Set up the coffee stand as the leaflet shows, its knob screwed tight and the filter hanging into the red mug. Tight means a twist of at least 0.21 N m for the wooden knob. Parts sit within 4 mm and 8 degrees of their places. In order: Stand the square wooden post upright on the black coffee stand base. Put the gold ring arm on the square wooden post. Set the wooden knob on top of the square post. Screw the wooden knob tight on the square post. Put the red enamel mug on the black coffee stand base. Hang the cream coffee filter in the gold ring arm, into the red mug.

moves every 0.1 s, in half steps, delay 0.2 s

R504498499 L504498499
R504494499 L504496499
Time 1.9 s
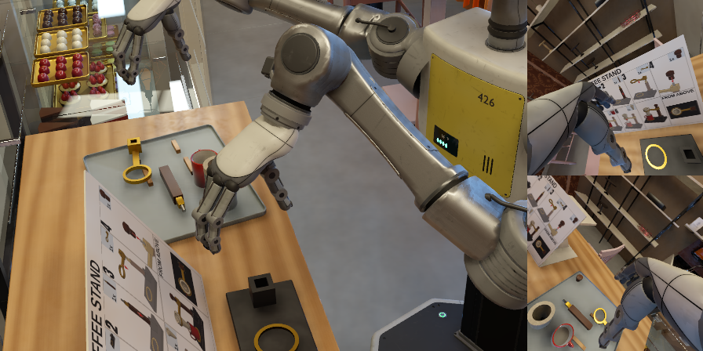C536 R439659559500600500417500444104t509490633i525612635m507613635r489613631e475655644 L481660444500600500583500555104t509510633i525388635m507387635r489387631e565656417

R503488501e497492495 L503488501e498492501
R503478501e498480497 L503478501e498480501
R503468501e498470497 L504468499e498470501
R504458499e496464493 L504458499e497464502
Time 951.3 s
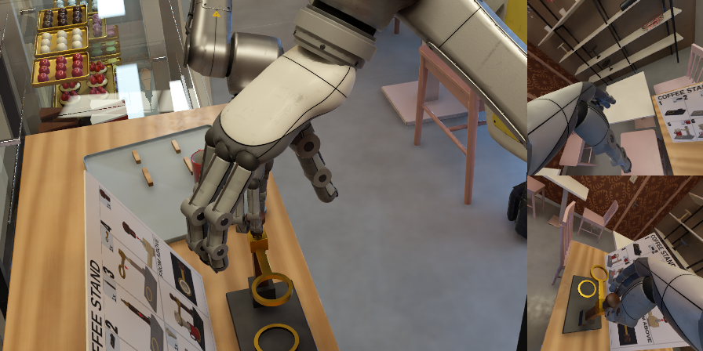C536 R483680471500600500473500404029t515528634i526574635m507573635r489544571e485583568 L491603374500600500583500556104t509510633i525388635m507387635r489387631e575600347

Ri500497501m500499500
Rt500501500i500499501
Rt501508498i500499499m500496498r500500499
Rt501513497i499497498m500494497r500500497
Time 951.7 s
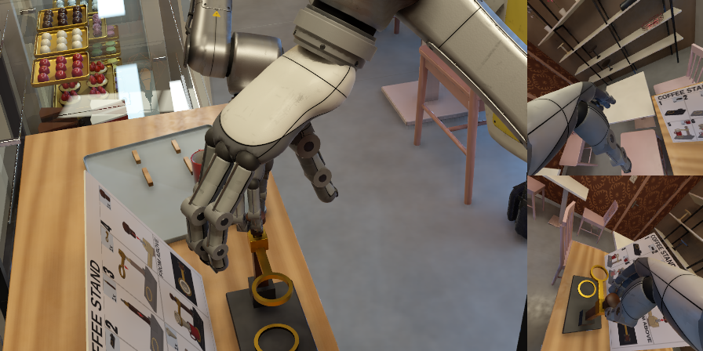C536 R483680471500600500473500404026t515528634i526571636m507570636r489544571e485583568 L491603374500600500583500556104t509510633i525388635m507387635r489387631e575600347

Rt501511498m500494498
Rt501511497i499497499m500493498r500500497
Rt500505499i500498500m500497499r500500499
Rt500499500i501500500m500500499r500500502
Ri500501500m500501500
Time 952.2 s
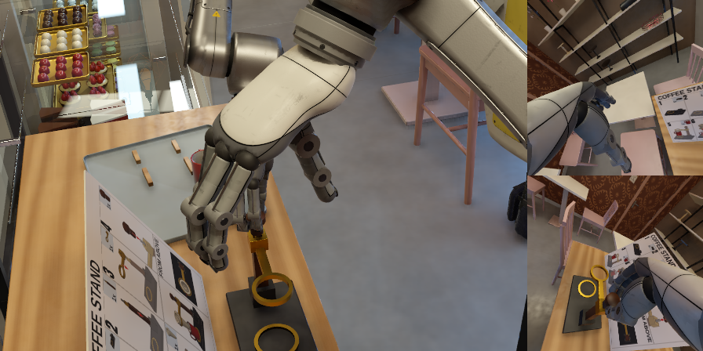C536 R483680471500600500473500404024t515530634i525570635m507570635r489544568e485583568 L491603375500600500583500556104t509510633i525388635m507387635r489387631e575600347

Rt500499500m500501500
Rt500499500i500502500m500501500
Rt500499500i500502500m500502500
Rt500497500i500503500m500503500
Ri500502500
Rm500503500
Ri500502500m500503500r500500501
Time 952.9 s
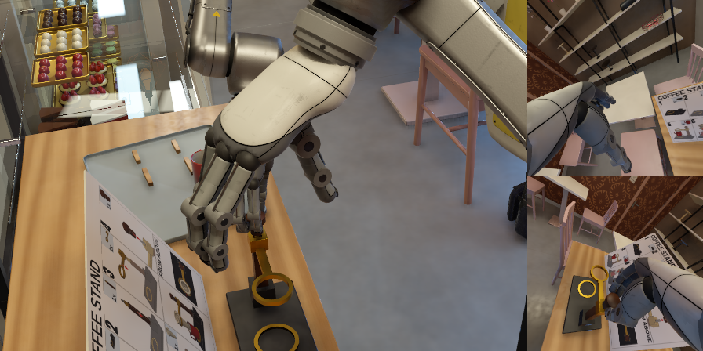C536 R483680471500600500473500404030t515527634i525573635m507573635r489544570e485583568 L491603374500600500583500556104t509510633i525388635m507387635r489387631e575600347

Rt500499500i500502501
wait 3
Rt501503500i500496500m500497500
Rt501505500i500494500m500495500
hold
Rt501504500i500496500m500495500
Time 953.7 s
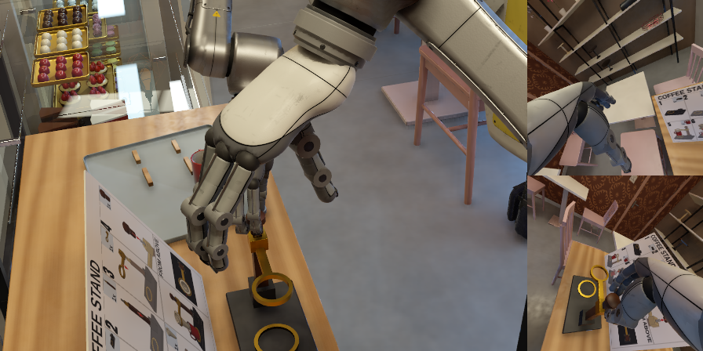C536 R483680471500600500473500404034t514526634i525575636m507576635r489544571e485583568 L491603374500600500583500556104t509510633i525388635m507387635r489387631e575600347

Rt500501500i500499500m500499500
Rt501509498i499495499m500496499r500500499
Rt501518495i499491497m499493497r500500497
Rt502522493i499489496m499491496
Rt502520493r500500497
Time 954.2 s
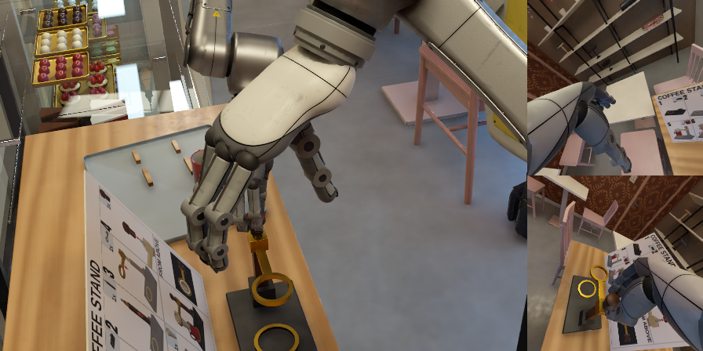C536 R483680471500600500473500404023t515531634i525569635m507570635r489544570e485583568 L491603375500600500583500556104t509510633i525388635m507387635r489387631e575600347

Rt502521494i498488497m500491497r500500497
Rt501521494r500500497
Rt501521494r500500497
Rt501520494i498489497m500492497r500501497
Rt501510497i499495498m500496498r500500499
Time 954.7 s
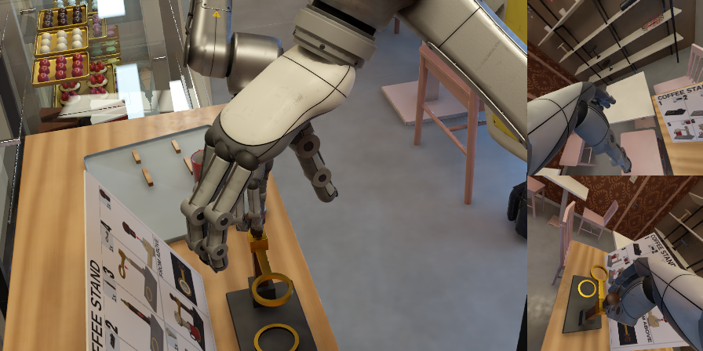C536 R483680471500600500473500404021t515531634i526569636m506569635r489544566e485583568 L491603375500600500583500556104t509510633i525388635m507387635r489387631e575600347

Rt500500499i500500499m500500499r500500502
Rt500499500i500501500m500501500
hold
Rt500500501i500501500m500501500
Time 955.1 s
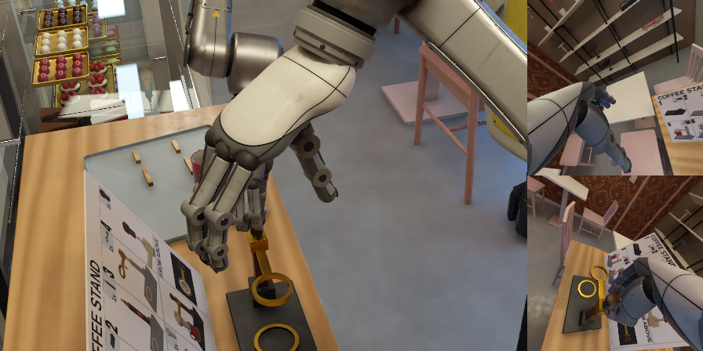C536 R483680471500600500473500404025t515529634i526570635m507570635r489544566e485583568 L491603374500600500583500556104t509510633i525388635m507387635r489387631e575600347

Rt500500499i500501500m500501500
Rt499496500i500505500m500505500
Rt499495499i500506500m500506500r500499503
Rt499496500r500499504
Rm500502501r500500504
Rt500500501
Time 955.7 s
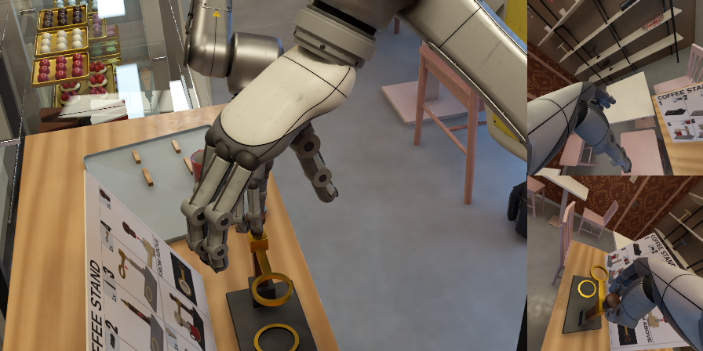C536 R483680471500600500473500404035t514525634i526575636m507576635r489543568e485583568 L491603374500600500583500556104t509510633i525388635m507387635r489387631e575600347

hold
Rr500500501
hold
Rt501504500i500496500m500496500
Rt501506500i500495500m500494500
Rt501506500i500495500
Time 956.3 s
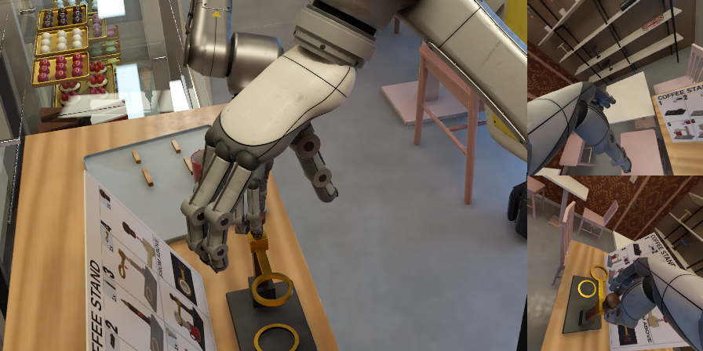C536 R483680471500600500473500404036t514524635i526576635m507577636r489543571e485583568 L491603375500600500583500556104t509510633i525388635m507387635r489387631e575600347

Rt500503500m500498500
Rt500506498i500497499m500497498r500500499
Rt501515496i499494498m500494497r500500497
Rt502523493i499490497m500490496
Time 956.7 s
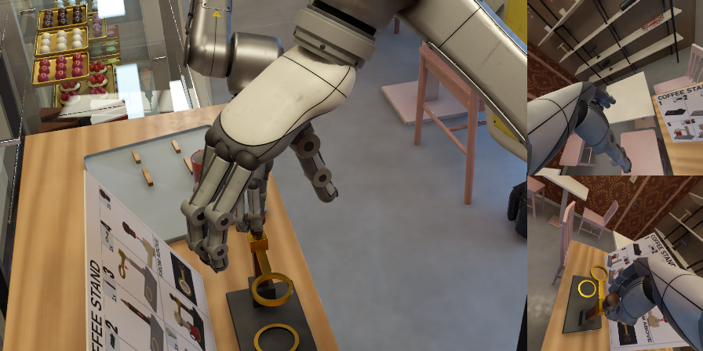C536 R483680471500600500473500404024t515530634i526570635m507571635r489544571e485583568 L491603375500600500583500556104t509510633i525388635m507387635r489387631e575600347

Rt502522492r500500497
Rt502523492i498489497m500489496r500500497
Rt502522493r500500497
Rt502521493i498490497r500500497
Rt501520494m499490497r500501497
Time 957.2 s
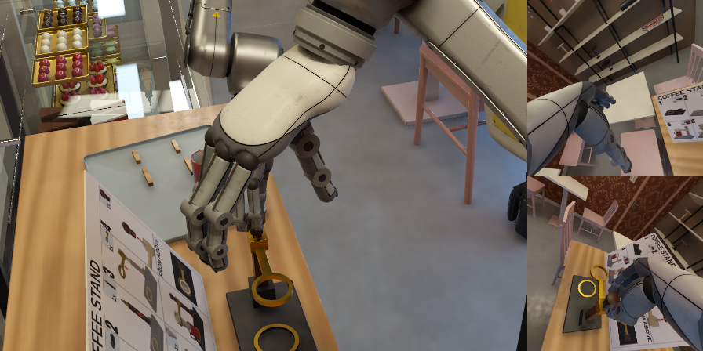C536 R483680471500600500473500404022t516532634i525569635m507570635r489544566e485583568 L491603375500600500583500556104t509510633i525388635m507387635r489387631e575600347

Rt501519494i499491498m499491497r500501497
Rt501510498i499496499m500496499r500500499
Rt500501500i499500500m501500500r500499502
Rt500499500i500501500m501501500
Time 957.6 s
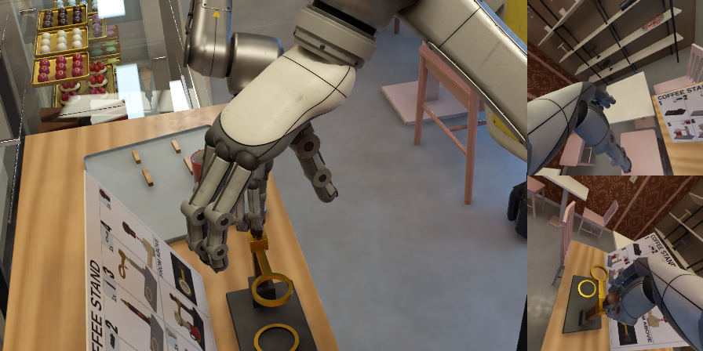C536 R483680471500600500473500404023t515531634i525569635m507570635r489544563e485583568 L491603375500600500583500556104t509510633i525388635m507387635r489387631e575600347

hold
Ri500501500m500501500
Rt500500499i500502500m500501500
Rt499496500i500505500m500505500
Rt499495500m500506500r500500503
Rm500504500r500500505
Rt500498500i500502500
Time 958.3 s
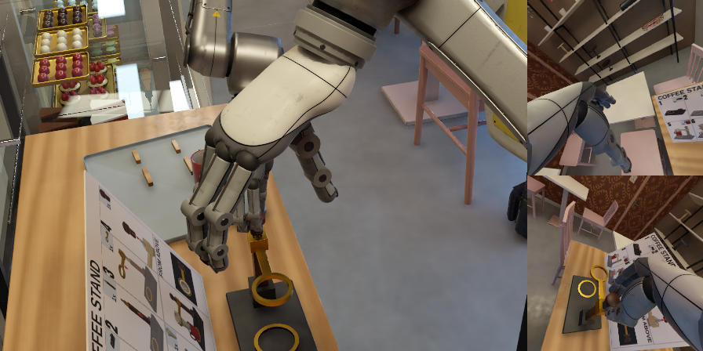C536 R483680471500600500473500404031t515527634i525574635m507574635r489543565e485583568 L491603374500600500583500556104t509510633i525388635m507387635r489387631e575600347

Rr500500503
hold
Rr500500501
hold
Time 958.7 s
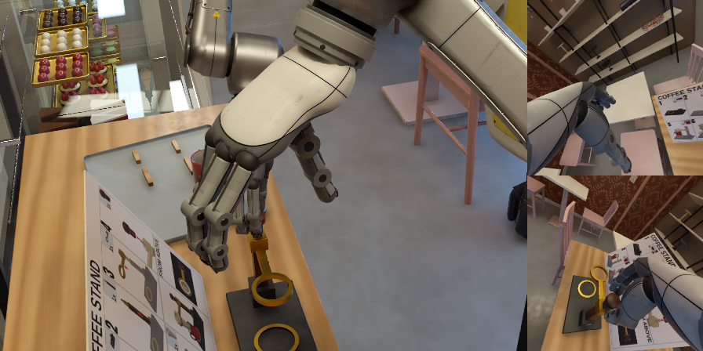C536 R483680471500600500473500404036t514524634i525576635m507577635r489543571e485583568 L491603375500600500583500556104t509510633i525388635m507387635r489387631e575600347

Rt501503500i500497500m499497500
Rt501505500i500496500m499495500
Ri500496500m500495500
Rt501504500i500496500m500495500
Rt501504500i500496500
Rt500502500i500499500m500499500
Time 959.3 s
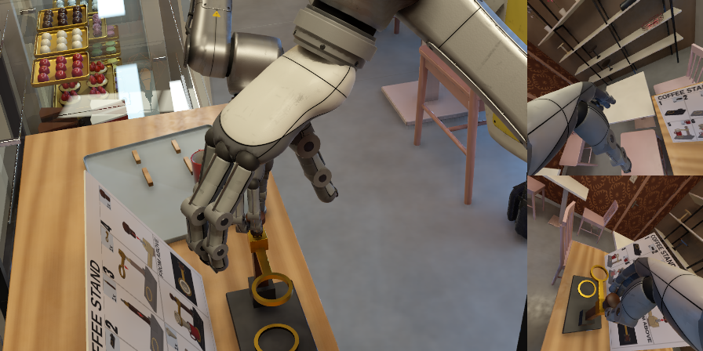C536 R483680471500600500473500404028t515529634i525572635m507572635r489543571e485583568 L491603375500600500583500556104t509510633i525388635m507387635r489387631e575600347

Rt501509498i499497499m500496498r500500498
Rt501516495i499494498m500493497r500500497
Rt501516495r500500497
Rt501517495i499492498m500491497r500500497
Rt501516496r500500497
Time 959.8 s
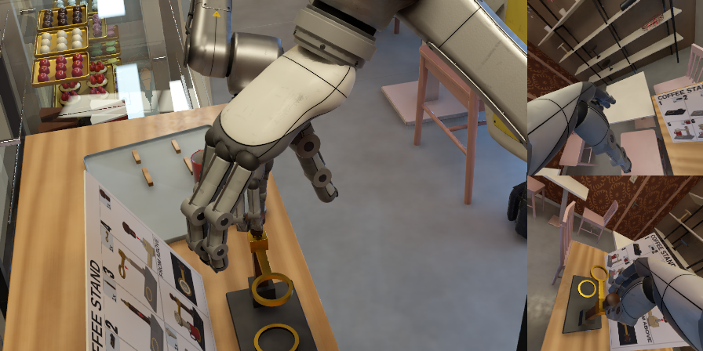C536 R483680471500600500473500404022t515531634i525570635m507570635r489543568e485583568 L491603375500600500583500556104t509510633i525388635m507387635r489387631e575600347

Rt501516496r500500497
Rt501516495r500500497
Rt500508498i500497499m500496499r500500499
Rt500501500i500501500m500501500r500500502
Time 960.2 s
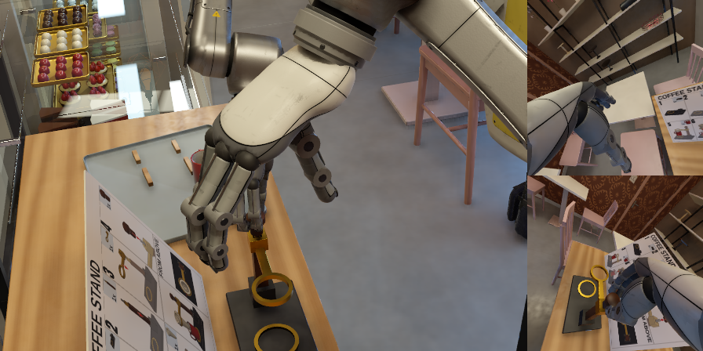C536 R483680471500600500473500404022t515531634i525569635m507569635r489543565e485583568 L491603374500600500583500556104t509510633i525388635m507387635r489387631e575600347

Rt500499500
Ri500501500m500501500
Ri500501500m500501500
Rt500499500m500501500
Rt499496500i500504500m500505500
Rm500504500
hold
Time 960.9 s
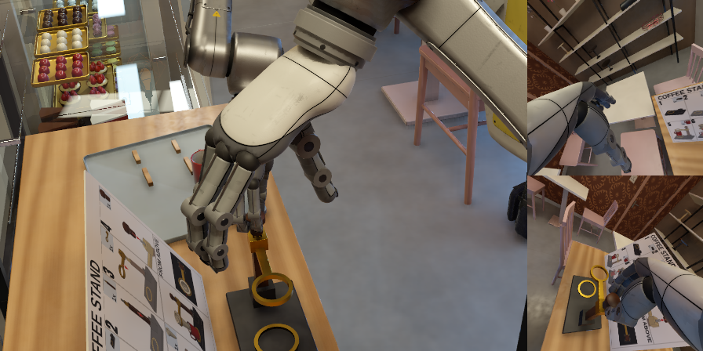C536 R483680471500600500473500404027t515528634i525571635m507572635r489543567e485583568 L491603374500600500583500556104t509510633i525388635m507387635r489387631e575600347

Ri500502500m500501500r500500502
Rm500501500r500500504
hold
Ri500501500
Rr500500501
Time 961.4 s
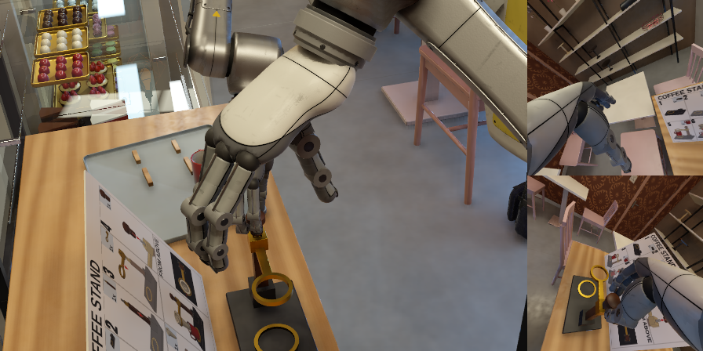C536 R483680471500600500473500404035t514525634i525576635m507576635r489543569e485583568 L491603374500600500583500556104t509510633i525388635m507387635r489387631e575600347

Rt501504500i500498500m500496500r500500501
Rt501505500i500496500m500495500
Rm500495500
Rt501504500i500496500m500495500
Rt500499500i500496500
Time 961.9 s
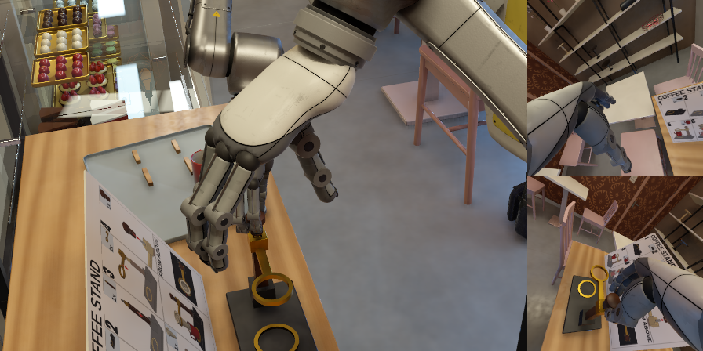C536 R483680471500600500473500404028t515529634i525573635m507573635r489543571e485583568 L491603374500600500583500556104t509510633i525388635m507387635r489387631e575600347

Rt500501500i500501501m500499500
Rt501508498i500499499m499496498r500500499
Rt502518495i499495498m499493497r500500497
Rt502522493i499491497m499491496
Rt502520494m500491496r500500497
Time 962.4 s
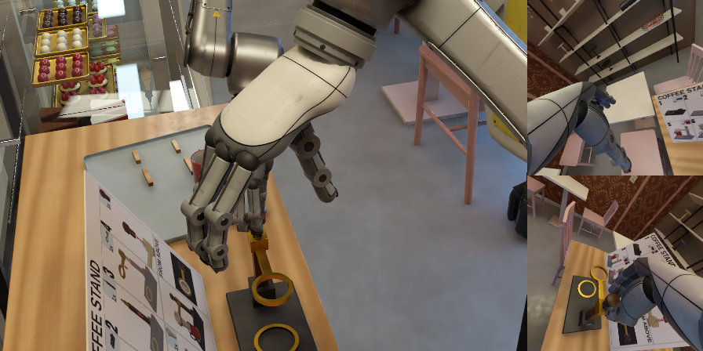C536 R483680471500600500473500404024t515530634i525571635m507570635r489543571e485583568 L491603374500600500583500556104t509510633i525388635m507387635r489387631e575600347

Rt501515496i499494499m500492497r500500497
Rt501515496r500500497
Rt501515496r500500497
Rt501515496r500501497
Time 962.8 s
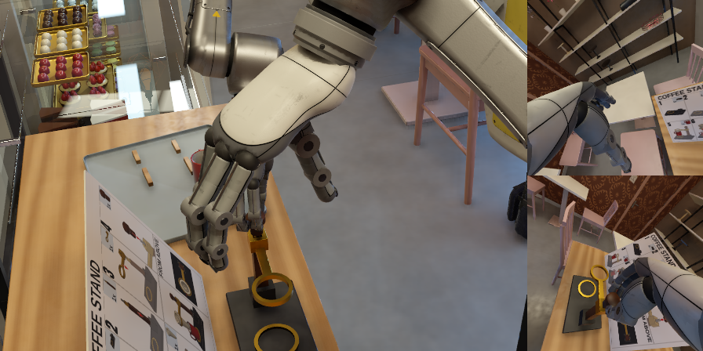C536 R483680471500600500473500404022t515531634i525570635m507569635r489544567e485583568 L491603375500600500583500556104t509510633i525388635m507387635r489387631e575600347

Rt500514496i499495498r500501497
Rt500507498i500498499m500496499r500500499
Rt500501500i500500501m500500501r500499502
Rt500499500i500501500m500501500
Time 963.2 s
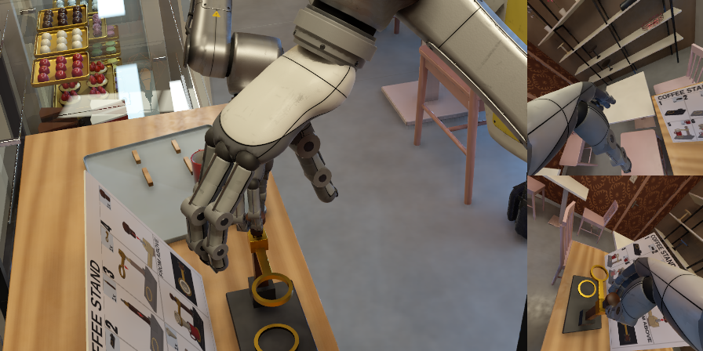C536 R483680471500600500473500404024t515530634i525570635m507570636r489544564e485583568 L491603375500600500583500556104t509510633i525388635m507387635r489387631e575600347

hold
Rt500500499i500501499m500501499
Rt500499500i500502500m500502500
Rt499496500i500505501m500505500
Ri500503500m500504500
Ri500502500m500503500r500500501
Ri500501500r500500503
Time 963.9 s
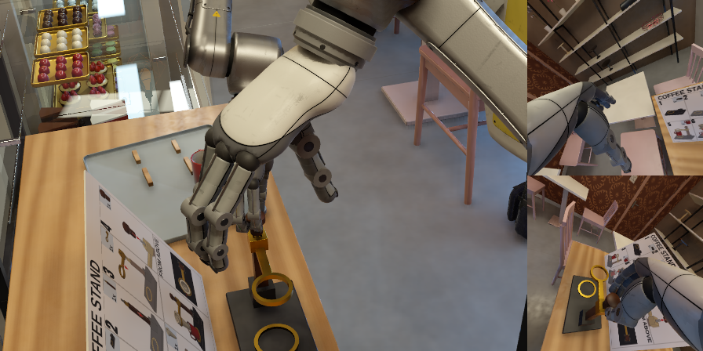C536 R483680471500600500473500404031t515527634i525574635m507574635r489543565e485583568 L491603374500600500583500556104t509510633i525388635m507387635r489387631e575600347

Rm500501500r500500505
Ri500502500
Ri500501500r500500503
hold
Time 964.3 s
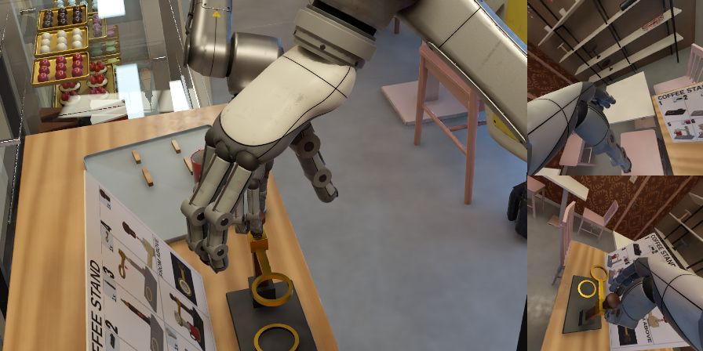C536 R483680471500600500473500404035t514525634i525575635m507576635r489543569e485583568 L491603374500600500583500556104t509510633i525388635m507387635r489387631e575600347

Rt500503500i500497500m500497500r500500501
Rt501504500i500496500m500495500
Rt501504500
Rt501503500i500496500m500495500
Rt500503500i500496500
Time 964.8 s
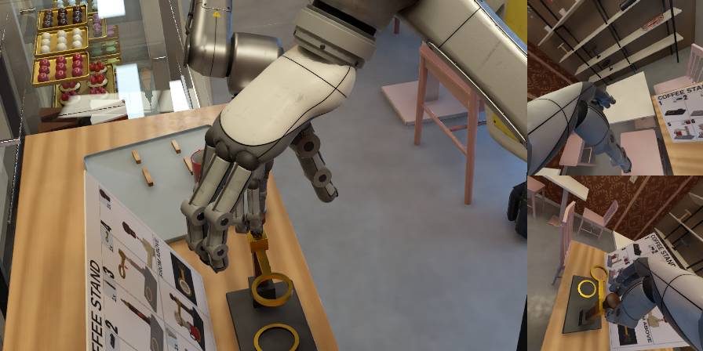C536 R483680471500600500473500404029t515528634i525573635m507573635r489543571e485583568 L491603374500600500583500556104t509510633i525388635m507387635r489387631e575600347

Rt500499500i500501500m501500500
Rt500508498i500499499m500497498r500500499
Rt501516496i499495498m500493497r500500497
Rt502520494i499492498m499491496
Rt501518495r500500497
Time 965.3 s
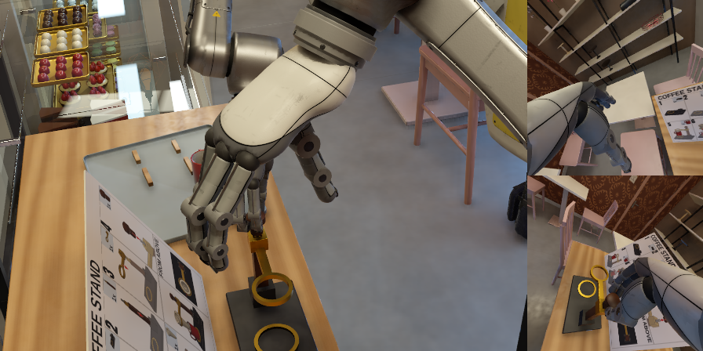C536 R483680471500600500473500404025t515530634i525571635m507570635r489543571e485583568 L491603374500600500583500556104t509510633i525388635m507387635r489387631e575600347

Rt501518494i499492498m499490496r500500497
Rt501515496i499493499m500492498r500500497
Rt501514496i499494499r500500497
Rt501514496r500501497
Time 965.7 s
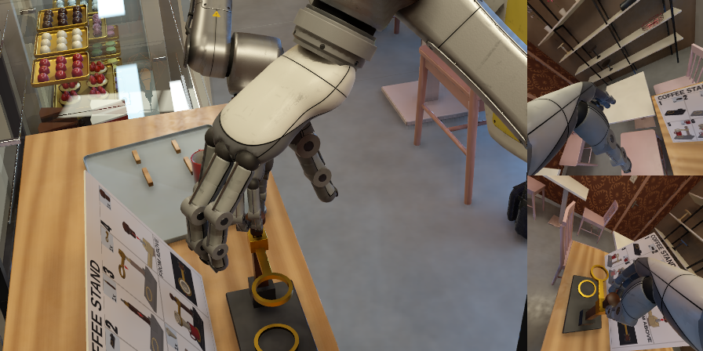C536 R483680471500600500473500404022t515532633i525569635m506569634r489543566e485583568 L491603375500600500583500556104t509510633i525388635m507387635r489387631e575600347

Rt501514496r500501497
Rt500507498i500497499m500496498r500500499
Rt500501500i500499500m499500500r500499502
Rt500499500i500501500m500501500
Rm500501500
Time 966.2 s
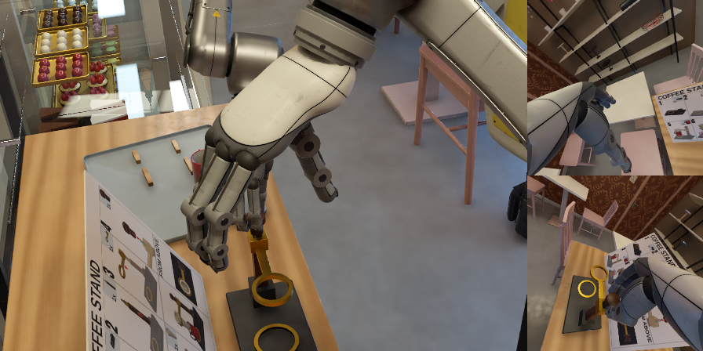C536 R483680471500600499473499404023t515531634i526569635m507569635r489544563e485583568 L491603374500600500583500556104t509510633i525388635m507387635r489387631e575600347

Ri500502500m500501500
Rt500499500m500502500
Rt499496500i500505500m500505500
Ri500504500m500504500
Rm500503500r500500501
Rm500502500r500500503
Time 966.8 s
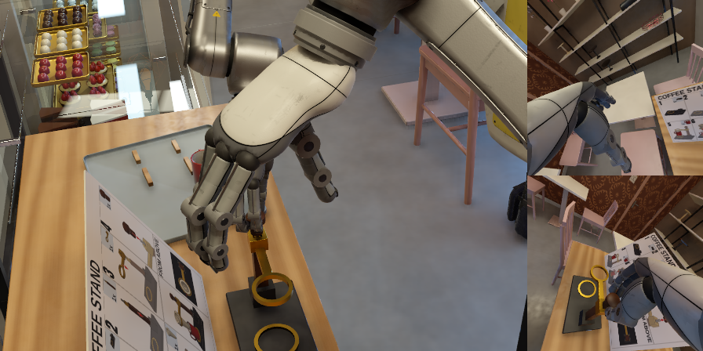C536 R483680471500600500473500404031t515527634i525574635m506574635r489543565e485583568 L491603375500600500583500556104t509510633i525388635m507387635r489387631e575600347

Ri500501500r500500505
hold
Rr500500503
hold
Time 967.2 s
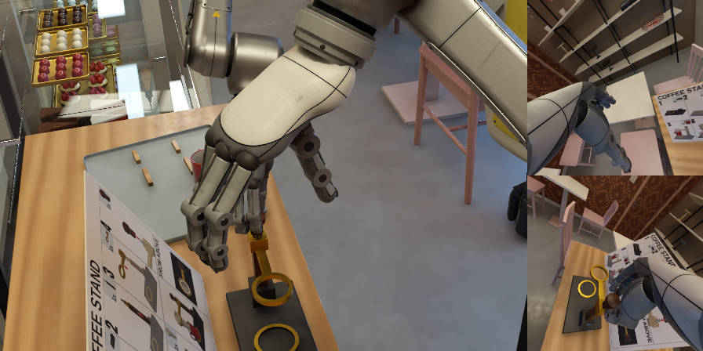C536 R483680471500600500473500404035t514525634i526576635m506577635r489543569e485583568 L491603374500600500583500556104t509510633i525388635m507387635r489387631e575600347

Rt500503500i500497500m500497500
Rt501504500i500496500m500495500
hold
Rt501503500i500496500m500495500
Rt500503500i500496500
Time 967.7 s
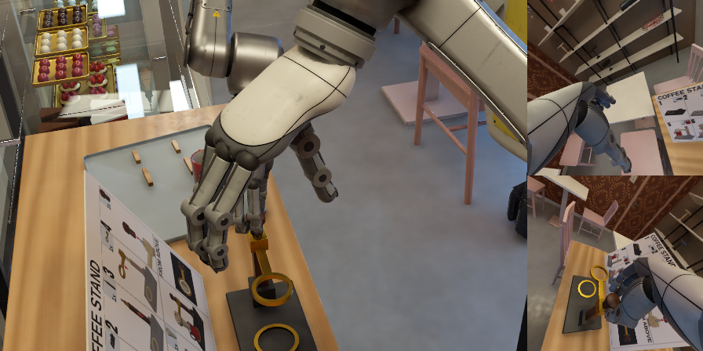C536 R483680471500600500473500404029t515528634i526573635m506573635r489543571e485583568 L491603374500600500583500556104t509510633i525388635m507387635r489387631e575600347

hold
Rt500506499m500497499
Rt501514496i499495498m500494497r500500497
Rt502520494i499492497m500491496
Rt501518494r500500497
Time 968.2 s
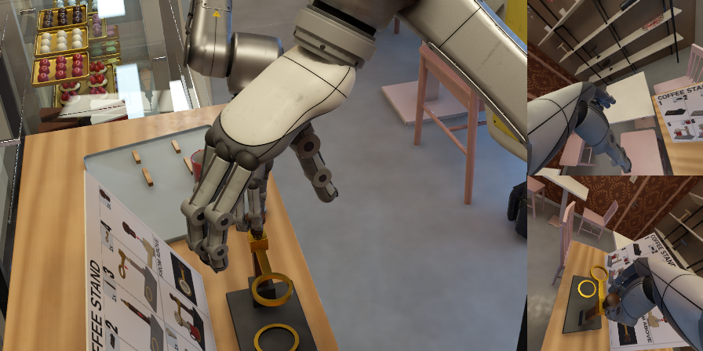C536 R483680471500600500473500404023t515530634i526569635m506570635r489543570e485583568 L491603374500600500583500556104t509510633i525388635m507387635r489387631e575600347

Rt501520494i499491497m500490496r500500497
Rt501520494i498490497m500489496r500500497
Rt501521493r500500497
Rt502521493r500501497
Rt501521493r500501497
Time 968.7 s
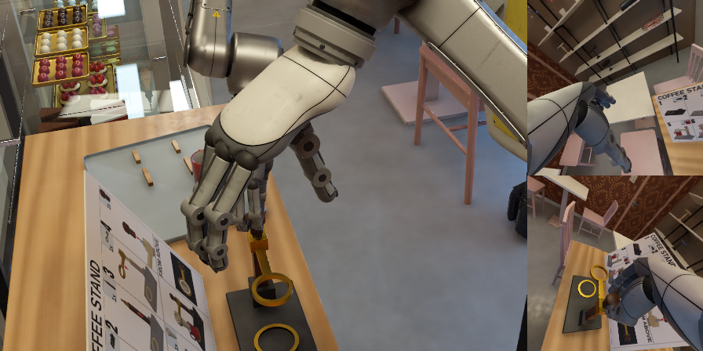C536 R483680471500600500473500404022t515531634i526569635m507569635r489543566e485583568 L491603375500600500583500556104t509510633i525388635m507387635r489387631e575600347

Rt501511497i499495499m500495498r500500499
Rt500499500i500499500m500499500r500499502
Ri500501500m500501500
hold
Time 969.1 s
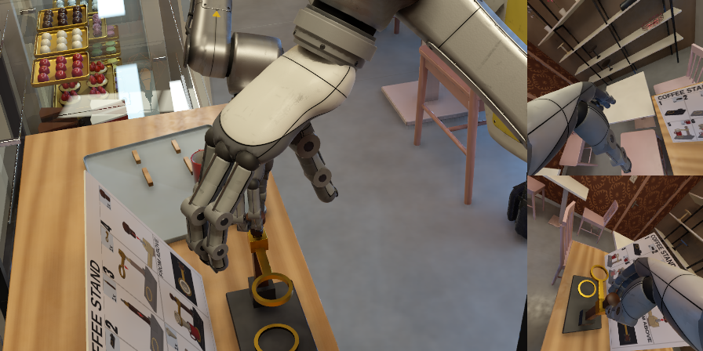C536 R483680471500600500473500404022t515531634i525569635m507569635r489544563e485583568 L491603375500600500583500556104t509510633i525388635m507387635r489387631e575600347

Rt500500499i500501500m500501500
Ri500501500m500501500
Rt499497500i500504500m500504500
Rt499496501m500505500
Rm500503500
Rt500499500i500502500m500502500r500500503
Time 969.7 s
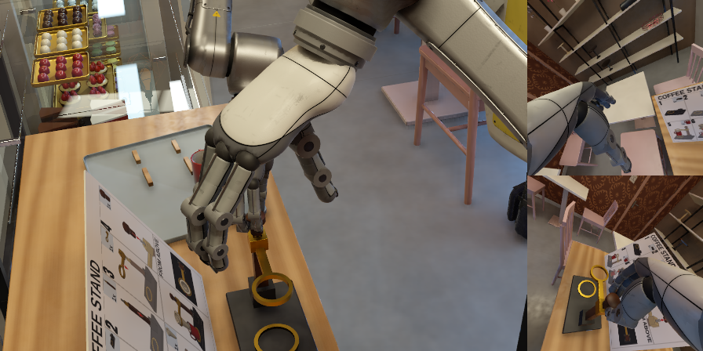C536 R483680471500600500473500404031t515527634i526573635m507574635r489543565e485583568 L491603374500600500583500556104t509510633i525388635m507387635r489387631e575600347

Rm500501500r500500504
Ri500502500r500500505
Rt500499500m500501500
hold
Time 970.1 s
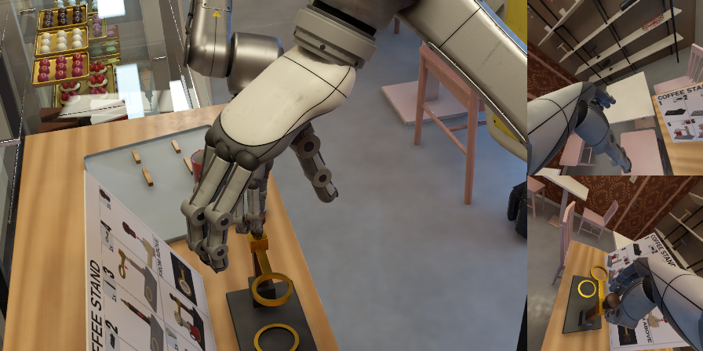C536 R483680471500600500473500404034t514526634i526575635m507576635r489543569e485583568 L491603374500600500583500556104t509510633i525388635m507387635r489387631e575600347

Rt500502500i500498500m500497500r500501501
Rt501504500i500497500m500495500
Rr500500501
Rt500503500i500497500m500495500
Rt500503500i500497500
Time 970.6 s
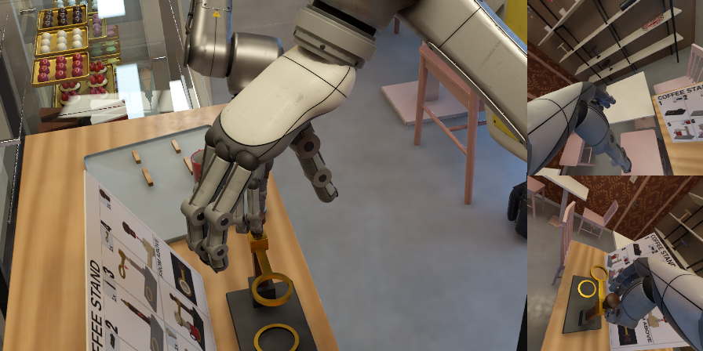C536 R483680471500600500473500404030t515528634i526574635m507573635r489544571e485583568 L491603374500600500583500556104t509510633i525388635m507387635r489387631e575600347

Ri500497500
Rt500498501i500497501m500501500
Rt500506499i500499500m500496499r500500499
Rt501514496i499496498m500492497r500500497
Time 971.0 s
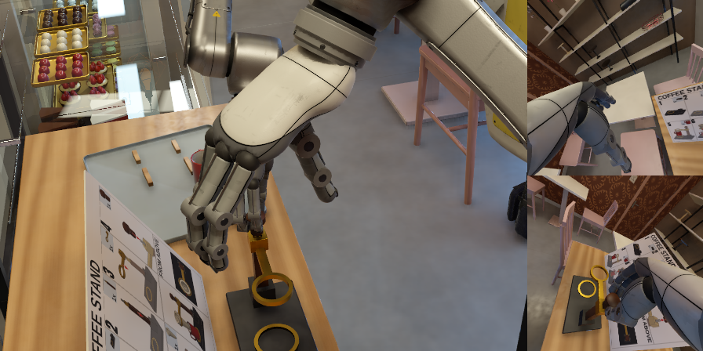C536 R483680471500600500473500404025t515529634i526571635m507570636r489543572e485583568 L491603375500600500583500556104t509510633i525388635m507387635r489387631e575600347

Rt501517495i499495498m499491497
Rt501514496m499493497r500500497
Rt500506499i500498500m500496499r500500499
Rt500499500i500500501m501500500r500500502
Rt500499500i500501500m501501500
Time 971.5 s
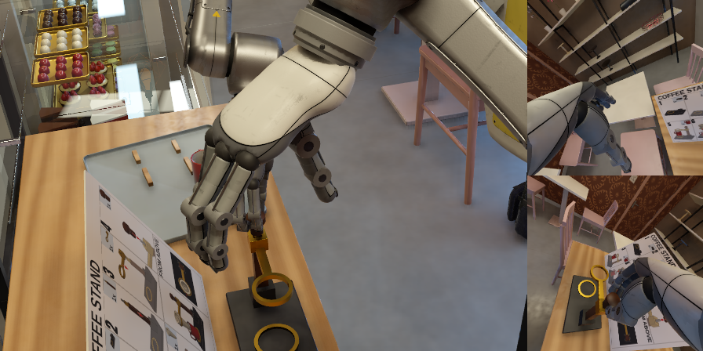C536 R483680471500600500473500404023t515530634i526570635m507569635r489543568e485583568 L491603375500600500583500556104t509510633i525388635m507387635r489387631e575600347

Rt500499500m500501500
Rt500499500i500502500m500501500
Rt500499500i500502500m500502500
Rt499496500i500504500m500505500
Rm500504500
Rt500498500m500504500
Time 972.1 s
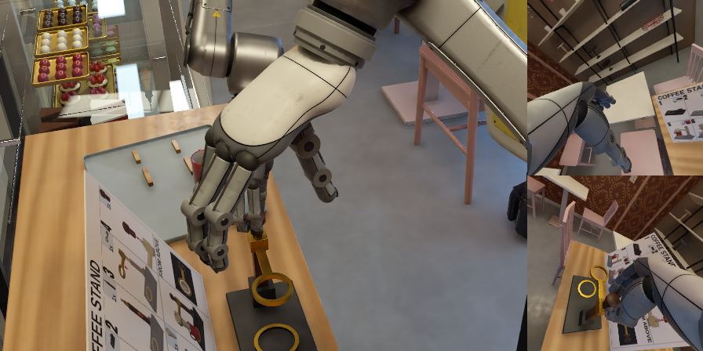C536 R483680471500600500473500404029t515527634i526573635m507573635r489543571e485583568 L491603374500600500583500556104t509510633i525388635m507387635r489387631e575600347

Ri500502500
Rr500500501
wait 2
Rt500499500
Rt500503500i500498500m500496500
Rt501504501i500496501m500495500
Rm500495500
